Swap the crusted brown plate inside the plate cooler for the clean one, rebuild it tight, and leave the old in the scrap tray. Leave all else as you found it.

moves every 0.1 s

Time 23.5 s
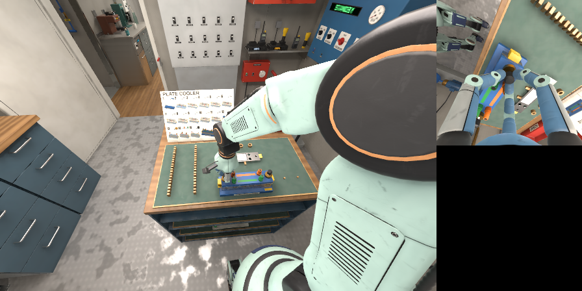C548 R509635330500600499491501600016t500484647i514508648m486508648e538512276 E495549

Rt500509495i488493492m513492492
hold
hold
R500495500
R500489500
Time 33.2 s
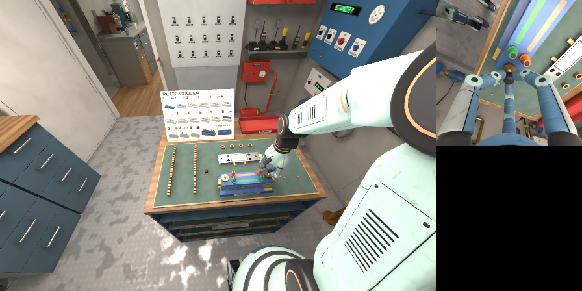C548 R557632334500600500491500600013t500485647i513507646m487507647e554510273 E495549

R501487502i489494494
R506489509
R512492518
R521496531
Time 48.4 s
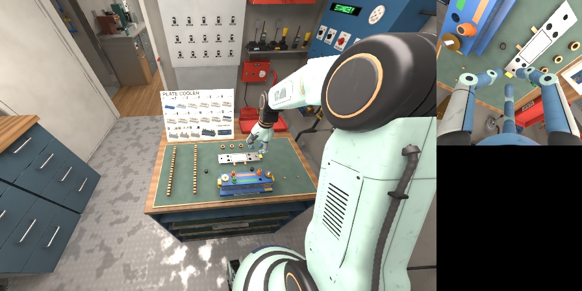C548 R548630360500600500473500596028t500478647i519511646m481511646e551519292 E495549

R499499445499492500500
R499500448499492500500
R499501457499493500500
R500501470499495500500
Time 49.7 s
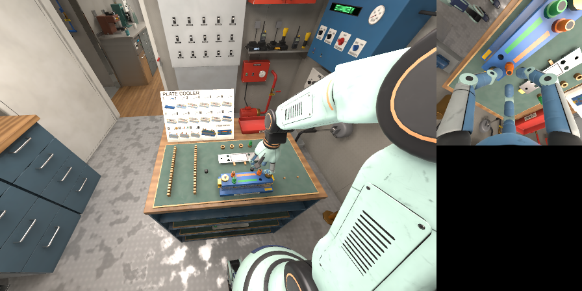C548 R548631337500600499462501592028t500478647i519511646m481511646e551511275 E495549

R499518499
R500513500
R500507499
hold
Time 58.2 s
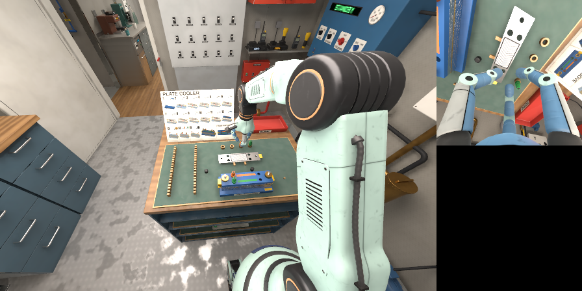C548 R530630372500600500501500600028t500478646i519511647m481511647e543526301 E495549

R487500447499507501500
R488500448499507501500
R487499448499506500500
R487499448499506500500
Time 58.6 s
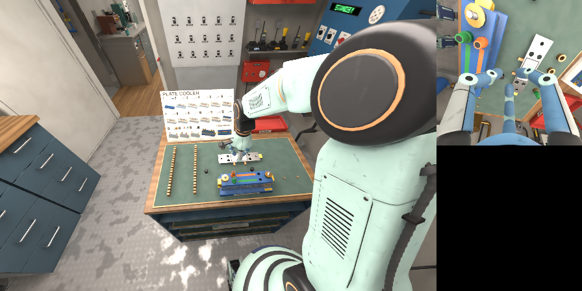C548 R524630350500600500511500599028t500478646i519511647m481511647e543516285 E495549

R487500448499507500500
R488500449499507500500
R490500459499505501500
R493501471499504501500
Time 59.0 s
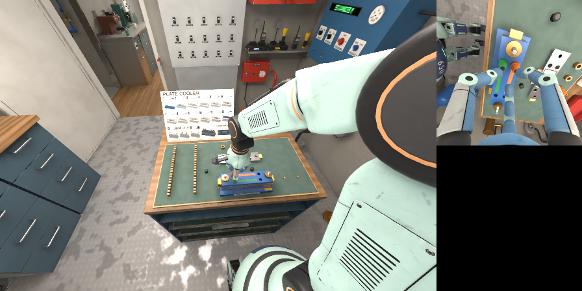C548 R519630330500600500520500598028t500478646i519511647m481511647e544510272 E495549

R496501485
hold
hold
hold
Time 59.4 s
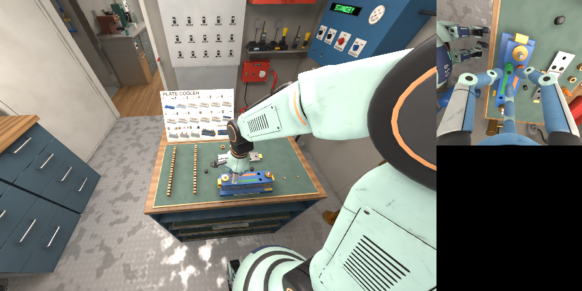C548 R519630327500600500521500598028t500478646i519511647m481511647e544509269 E495549

hold
hold
hold
R499510500
R499519499
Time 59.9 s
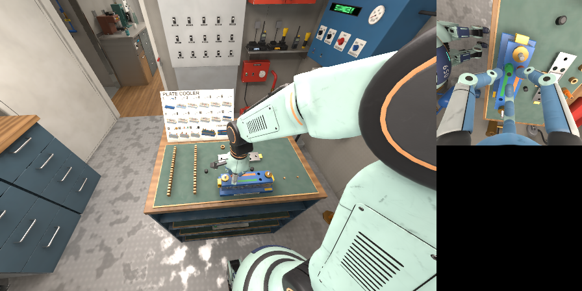C548 R519632328500600500521500598028t500478646i519511647m481511647e543510271 E495549

R500519499
R500513500
R500507500
hold
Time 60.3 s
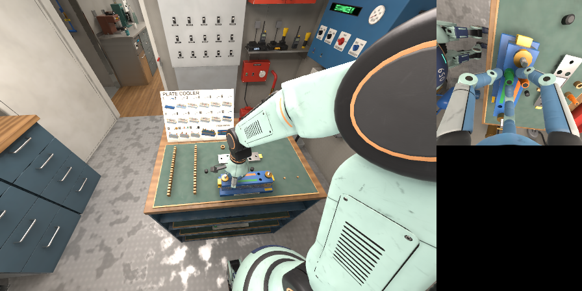C548 R519638327500600500521500598028t500478646i519511647m481511647e542511275 E495549

hold
hold
Rt500505500i495497500m504497500
hold
Rt500505500i495497500m504497500
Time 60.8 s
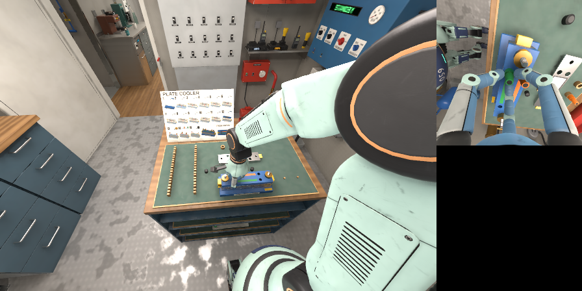C548 R519638327500600500521500598019t500482646i515508647m484509647e542511275 E495549

Rt500505500i494497499m505497500
Rt500505500i495497499m505498500
Rt500505500i495497500m505497500
Rt500501500i499499499m502499499
Rt500506497i491495495m509495495
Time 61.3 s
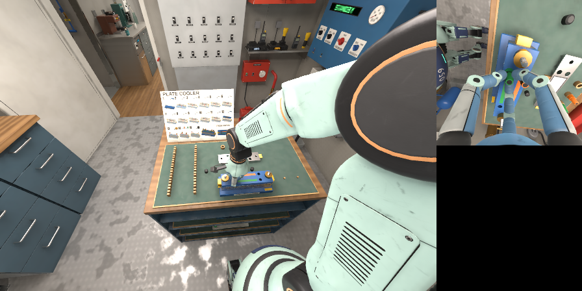C548 R519638327500600500521500598012t500486647i512507648m487507648e542511275 E495549

Rt500512493i484491489m516491489
Rt500516491i479488486m521488486
hold
Rt500514492
Ri480489487
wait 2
R500495500
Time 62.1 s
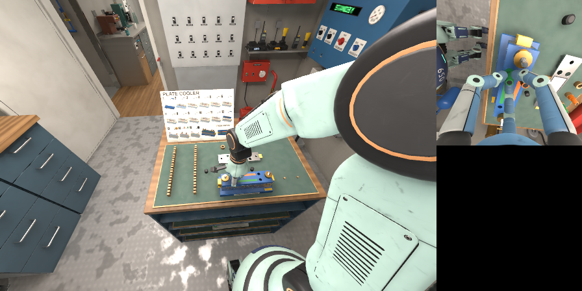C548 R519638327500600500521500598009t500488646i511506646m489506646e542511275 E495549

R500491500
R500489500
R500490500
R500489500
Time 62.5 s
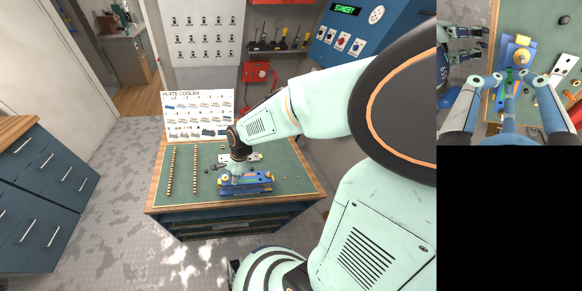C548 R519634327500600500521500598009t500488646i511506646m489506646e543510272 E495549

R500488500
R500484500
R500481503i479490486m520489487
R501482516499498500500
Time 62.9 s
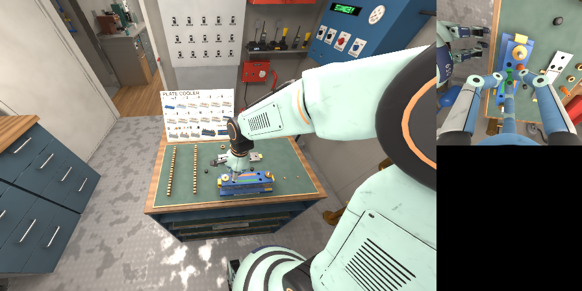C548 R519628328500600500521500598009t500488646i511506646m489506646e545509268 E495549

R501486531499496500500
R502493544500494499500
R502499551500493499500
R503501554500493500500
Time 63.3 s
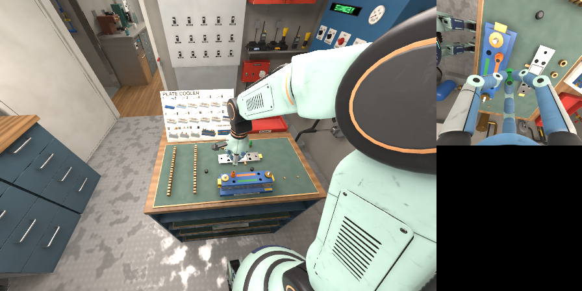C548 R519624345500600499513501599009t500488646i511506646m489506646e542512278 E495549

R503501554501493500500
R503501554501493500500
R502501554501493500500
R502501554501493500500
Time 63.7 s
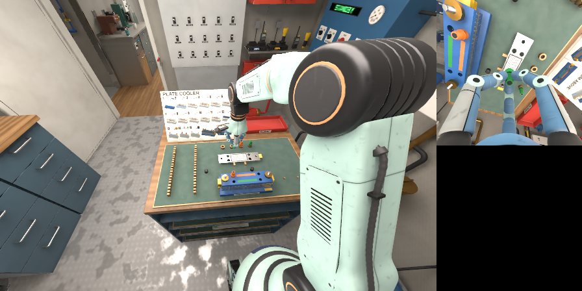C548 R520624366500600498503502600009t500488646i511506646m488506646e540522296 E495549

R502502552501494500500
R502508546501494500500
R501515538501495500500
R501523527501497500500
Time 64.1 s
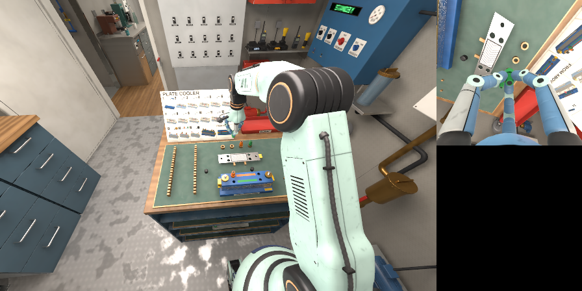C548 R521627389500600498493502600009t500488646i511506646m488506646e539535311 E495549

R501529517501498500500i480490487m521490487
R501536509
R500540504
R499537501
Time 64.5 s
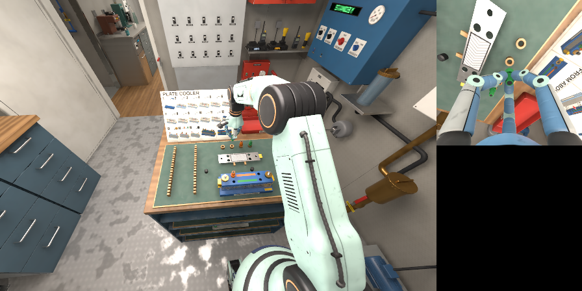C548 R522642394500600498491502600009t500488646i511506646m489506646e538544318 E495549

R499529500
R500517499
hold
R500500500
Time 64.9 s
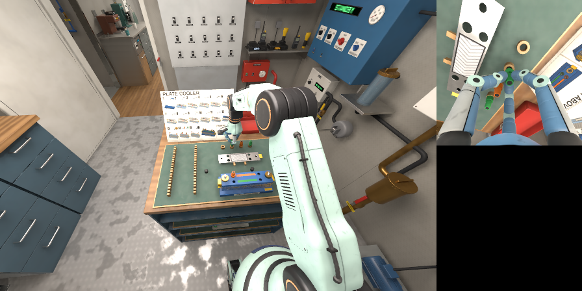C548 R521650394500600499491501600009t500488646i511506646m489506646e537547320 E495549

hold
R500500500
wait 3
R500501500i479490487m521491487
R500503500
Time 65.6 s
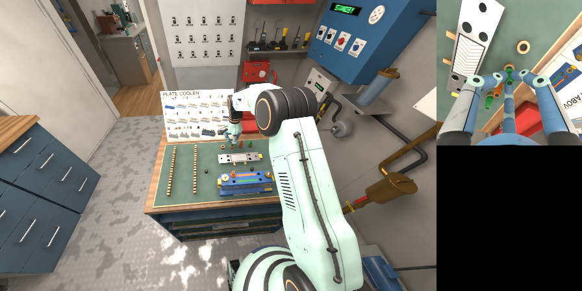C548 R521650394500600499491501600009t500488646i511506646m489506646e537547320 E495549

R500504499
R500505499
R500505500
hold
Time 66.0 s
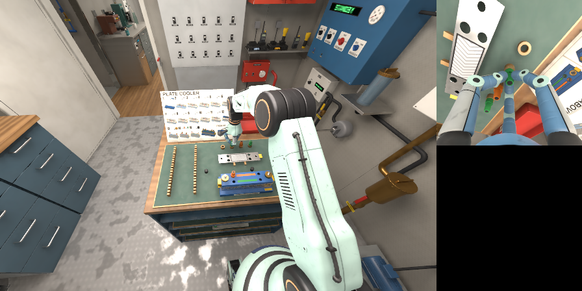C548 R521652394500600499491501600009t500488646i511506646m489506646e537548320 E495549

hold
hold
R500503500
R500506500
R500505500
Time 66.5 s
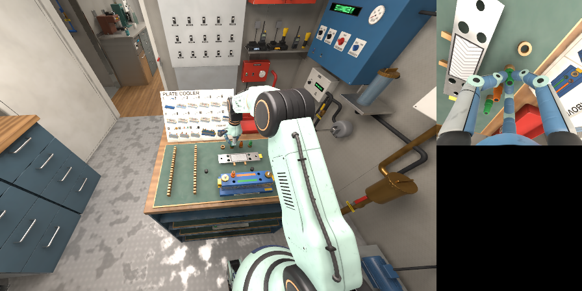C548 R522653394500600499491501600009t500488646i511506646m489506646e537549321 E495549

hold
hold
Rt500507497i489495494m512495494
Rt500499500i499500500m501500500
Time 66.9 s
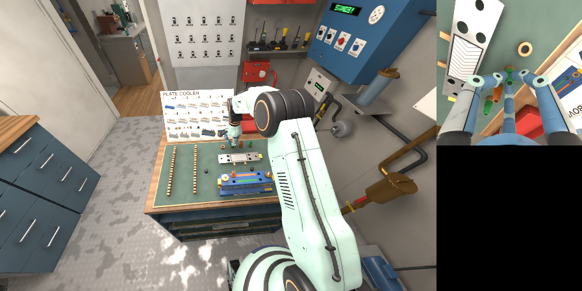C548 R522654394500600499491501600009t500488646i511506646m489506646e537549321 E495549

Rt500498500i502501500m498501500
Rt500496500i503502500m497502500
Rt500492500i507504500m493504500
Ri507504500
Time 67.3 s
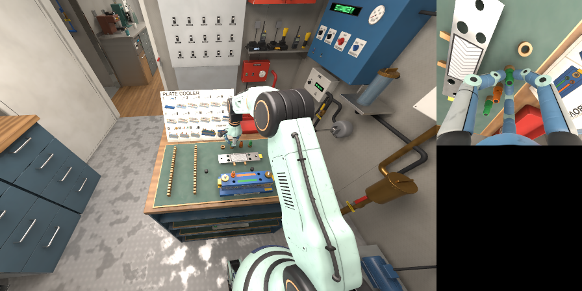C548 R522654394500600499491501600018t500483646i515508647m485508647e537549321 E495549

Ri504503500
Rm499501500
hold
hold
R500486500
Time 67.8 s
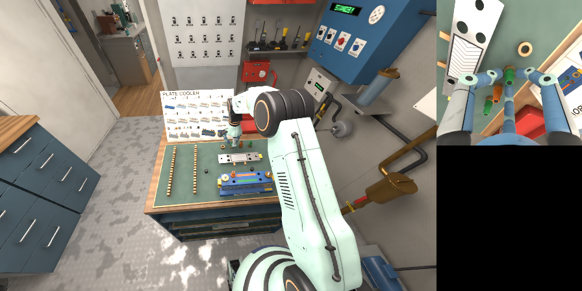C548 R522654394500600499491501600027t500478646i519511647m481511647e537549321 E495549

R500471500
R500463500
R500462499
R500466494
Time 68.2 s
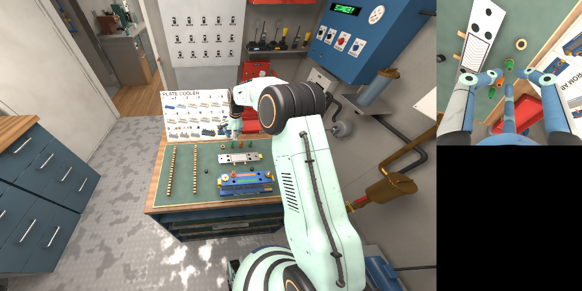C548 R522640394500600499491501600027t500478646i519511647m481511647e538543317 E495549

R499472487500502500500
R498480475500504500500
R498488464499505500500
R498494457499506500500
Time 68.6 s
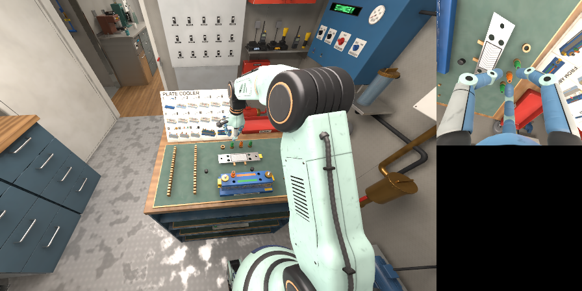C548 R521631383500600500496500600027t500478646i519511647m481511647e539532307 E495549

R497498454500507500500
R497499452500507500500
R497499451499507500500
R497500451499507500500
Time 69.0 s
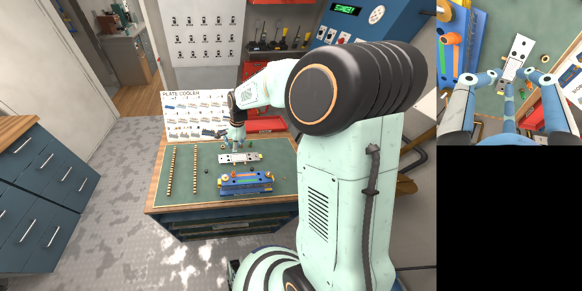C548 R520630363500600500507500600027t500478646i519511647m481511647e540520293 E495549

R497500452499507500500
R497499452499507500500
R497499454499506500500
R498501463499505500500
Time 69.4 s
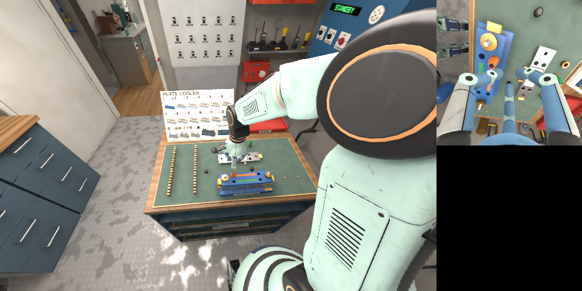C548 R518630342500600500517500599027t500478646i519511647m481511647e542513279 E495549

R499502475499504500500
R499501488
hold
hold
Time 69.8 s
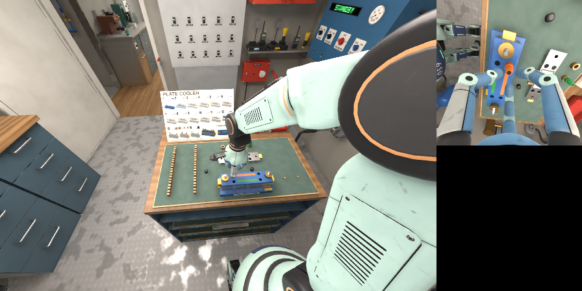C548 R518630335500600500520500598027t500478646i519511647m481511647e542511275 E495549

hold
hold
hold
hold
R500510499
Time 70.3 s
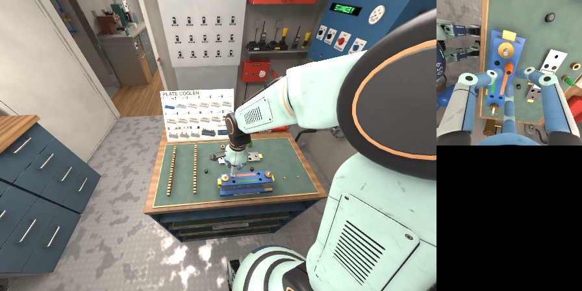C548 R518631335500600499520501598027t500478646i519511647m481511647e542511275 E495549

R500519499
R500519500
R500513500
R500506499
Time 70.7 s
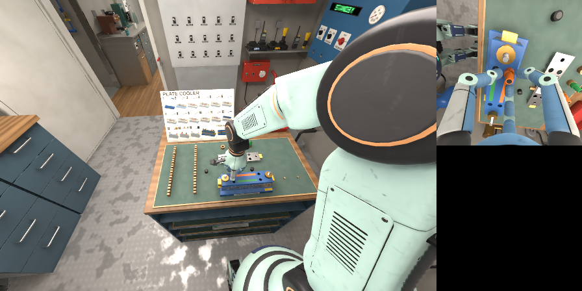C548 R518638334500600499520501598027t500478646i519511647m481511647e541513279 E495549

R500502500
hold
R500500500
Rt500504501i496497500m505497500
hold
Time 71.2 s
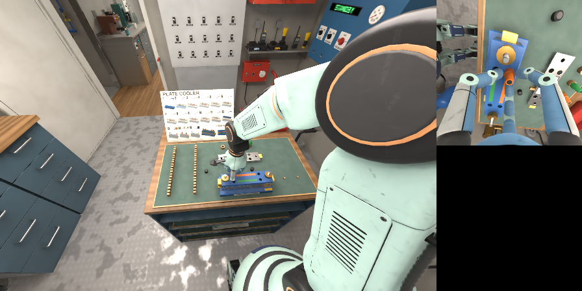C548 R518638334500600499520501598023t500480647i517510647m483510647e540513280 E495549

Rt500505500i496497500m505497500
Rt500506500i496497500m505497500
Rt500506500i496498500m505497500
Rt500505500i495498500m505497500
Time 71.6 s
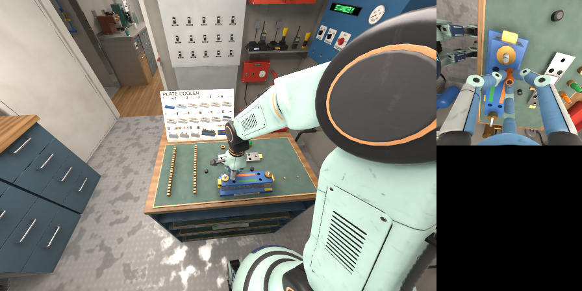C548 R518638334500600499520501598012t500487647i513507647m488507648e540513280 E495549

Rt500501500i497499500m501499499
Rt500507496i492495495m509495494
Rt500513493i485491490m517490489
Rm516491490
Rt500511494
Rm515491491
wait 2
R500496500
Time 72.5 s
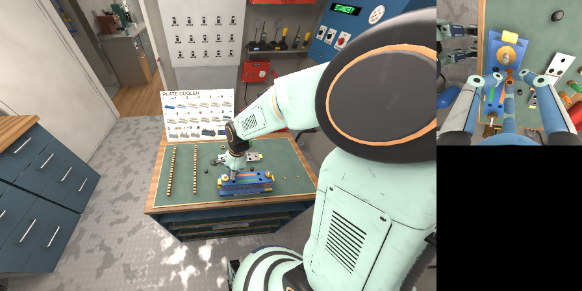C548 R518638334500600499520501598009t500488646i512506646m489506647e540513280 E495549

R500492500
R500489500t500512494i485492491m516491490
R500490500t500511494i486493492m515491491
R500491501
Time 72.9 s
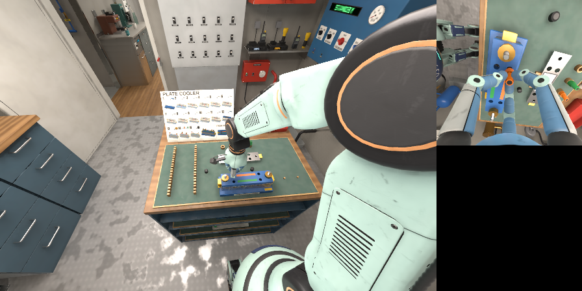C548 R518635335500600499520501598009t500488646i511506646m489506647e541512277 E495549

R499490502
R498489511500499500500
R496489522500497500500
R494493537500495500500
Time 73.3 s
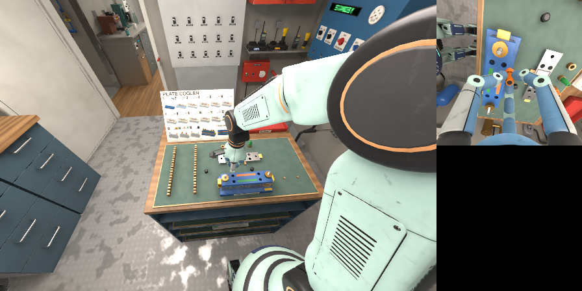C548 R517630340500600499518501598009t500488646i511507646m489506647e541512278 E495549

R492498548500493500500
R490501554500492500500t500512494i486491491m516491490
R490501554500492500500t500513493i484490489m518490489
R491501553501492500500t500515492i482489488m520489487
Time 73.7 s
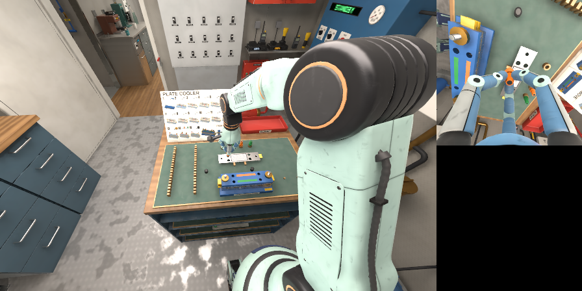C548 R513629362500600498507502600009t500488646i511506646m489506647e537521293 E495549

R491501552501492500500i481489487m521489486
R491503551501493500500
R492507547501493500500
R494514538501494500500
